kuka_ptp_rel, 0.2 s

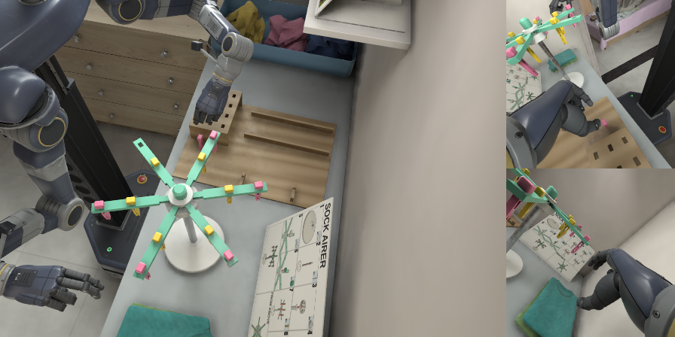R joints 105 19 -10 109 86 -108 -63, 254 -476 1056, 59 -2 -81, 80 21 57, 70, tips 15 4 125, 24 89 126, 6 89 125, -10 40 66, -21 39 60. L joints 55 61 -86 106 101 -85 -38, 313 98 978, -32 2 -95, 7 100 0, 18, tips 15 -24 125, 15 -70 126, 6 -43 74, -10 -40 66, -21 -39 59. Torso joints 629. Base. Camera 623 -575 1893, -10 50 -86, 97 25 3

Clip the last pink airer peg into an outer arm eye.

R: PTP_REL {A1 0.01, A2 -0.09, A3 -0.02, A4 -0.01, A5 -0.06, A6 0.01, A7 -0.11}
R: GRIP(70.7)
L: PTP_REL {A1 1.05, A2 -3.54, A3 -5.58, A4 -3.62, A5 -2.77, A6 1.87, A7 -3.73}
L: GRIP(17.7)
